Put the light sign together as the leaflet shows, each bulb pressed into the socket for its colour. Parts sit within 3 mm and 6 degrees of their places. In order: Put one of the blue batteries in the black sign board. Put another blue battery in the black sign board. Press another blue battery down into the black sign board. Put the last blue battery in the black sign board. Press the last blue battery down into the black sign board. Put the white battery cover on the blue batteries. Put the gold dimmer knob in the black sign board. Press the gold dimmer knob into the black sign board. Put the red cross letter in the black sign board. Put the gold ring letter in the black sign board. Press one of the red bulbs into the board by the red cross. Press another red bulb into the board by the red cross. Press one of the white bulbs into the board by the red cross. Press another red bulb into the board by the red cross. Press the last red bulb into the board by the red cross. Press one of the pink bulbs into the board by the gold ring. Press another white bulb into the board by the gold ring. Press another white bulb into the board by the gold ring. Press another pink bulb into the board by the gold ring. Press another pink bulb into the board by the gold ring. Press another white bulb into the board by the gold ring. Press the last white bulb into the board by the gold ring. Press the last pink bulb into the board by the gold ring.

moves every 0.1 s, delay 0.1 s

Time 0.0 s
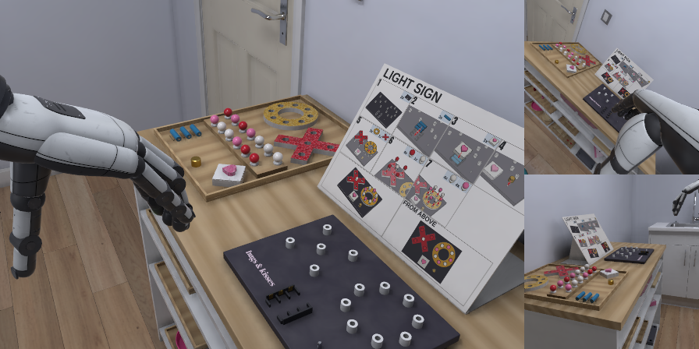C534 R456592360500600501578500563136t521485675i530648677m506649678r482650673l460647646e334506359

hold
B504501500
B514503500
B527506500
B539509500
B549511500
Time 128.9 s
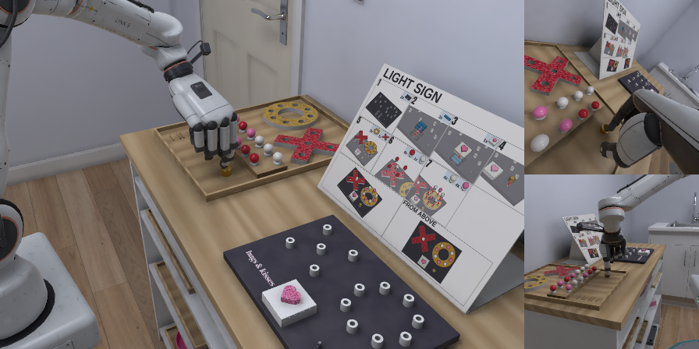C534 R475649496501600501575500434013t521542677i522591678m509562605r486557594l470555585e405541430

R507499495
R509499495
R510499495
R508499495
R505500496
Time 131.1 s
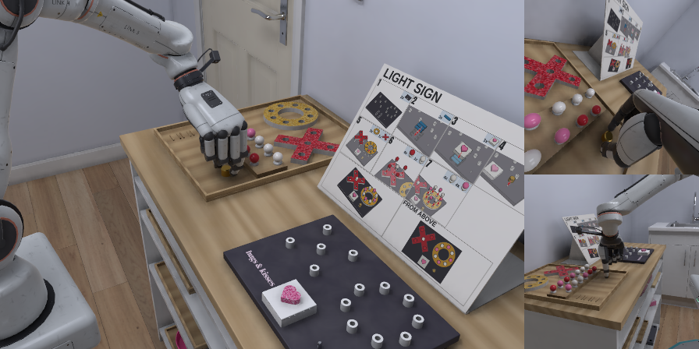C534 R480653493501600501575500434013t521542677i522591678m509562605r486557594l470555585e408542431

hold
hold
hold
Rt500506500i501495500
hold
Rt500506500i501494500
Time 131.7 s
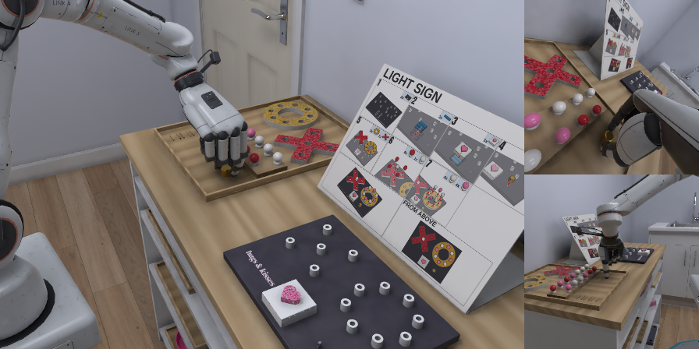C534 R480653493501600501575500434009t521544677i522588678m509562605r486557594l470555585e408542431

Rt500502499i500498499
Rt500505498i500494498m500500498r500500498l500500498
Rt501509497i501491497m500499495r500500496l501500496
Rr500500496l501501496
Rm500500495r500500496l501501496
Rm500500495r500500496l501501496
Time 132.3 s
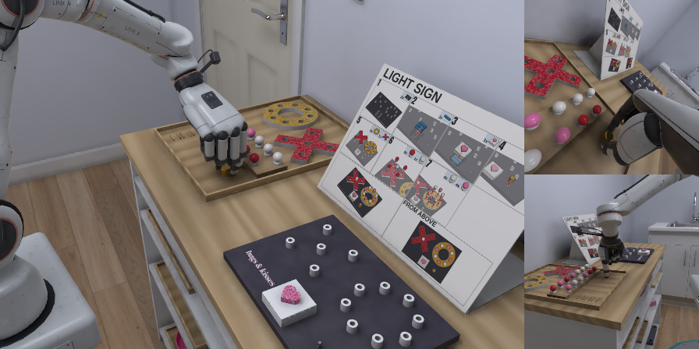C534 R480653493501600501575500434006t522546676i522586678m509561601r486557590l470556581e408542431

Rr500501496
Rm500500496r500501496l500501497
Rm500500496r500501496l500501497
hold
R499498499m500500496r500501496l500501497
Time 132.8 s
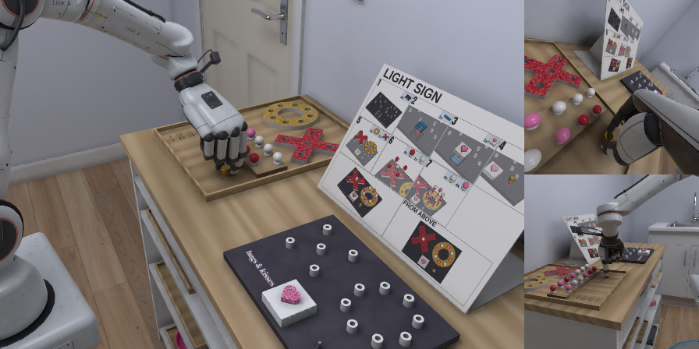C534 R480653493501600501575500434006t522546676i522586678m509562594r486558583l470558575e408542431

R499496499
R499494499m500501497r499502498
R500491499m500502498r499502499l500501499
R500489498
R500487498
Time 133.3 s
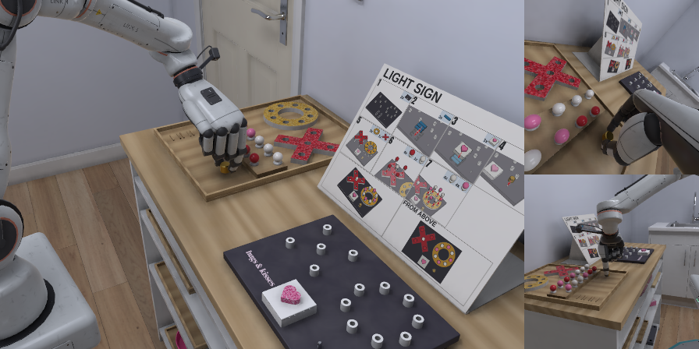C534 R480650493501600501575500434007t522546676i522586678m509563589r486560580l469559572e407541430

R500489498
hold
hold
hold
R500499499
R500498498
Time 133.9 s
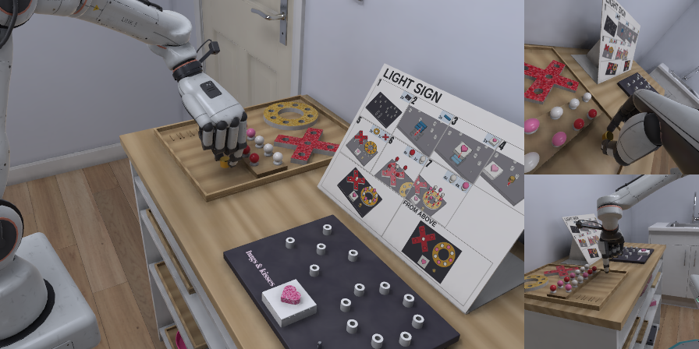C534 R480647493501600501575500434007t522546676i522586678m509564589r486560580l469560572e407541429

R502493493
R505488486
R508485476
R509486469
R511489464
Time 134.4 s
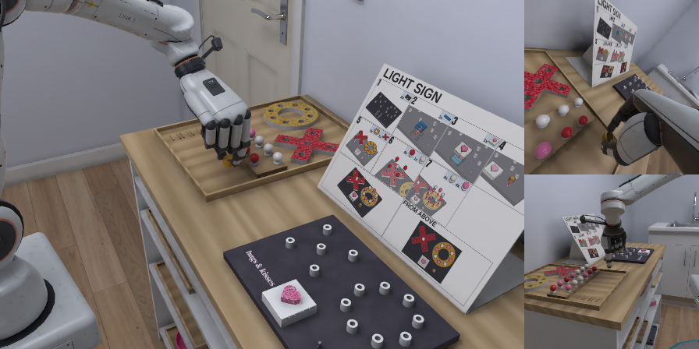C534 R483642486501600501575500434007t522546676i522586678m509564589r486560580l469560572e405539424

R512492462
R514494460
R513495460
R513496460
R513496461
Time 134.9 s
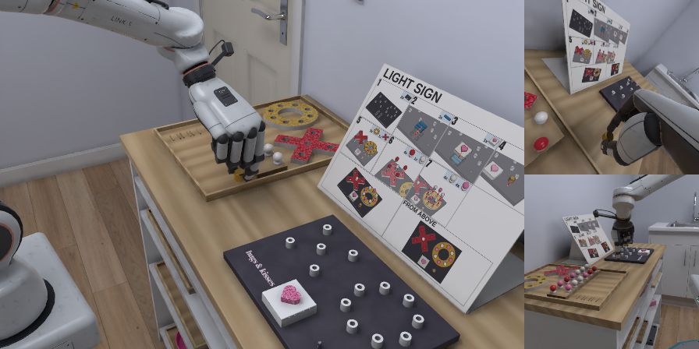C534 R490639465501600501575501434007t522546676i522586678m509564589r486560580l469560572e401535411

R514497460
R514498460
R514498460
R514499459
R513500460
